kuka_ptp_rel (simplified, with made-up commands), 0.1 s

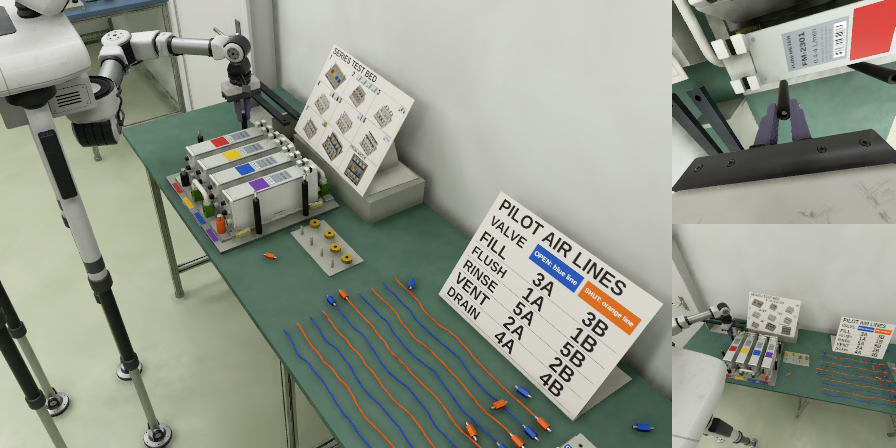R joints -68 98 84 112 81 93 45, 684 96 151, 0 2 -100, -100 -2 0, 17. Torso joints 670. Base. Camera 53 -1466 1082, 41 65 -64, 85 -53 1

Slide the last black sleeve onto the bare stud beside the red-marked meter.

PTP_REL {A1 -0.06, A2 -0.58, A3 0.92, A4 0.23, A5 0.88, A6 -0.64, A7 -0.07}
GRIP(0.0)
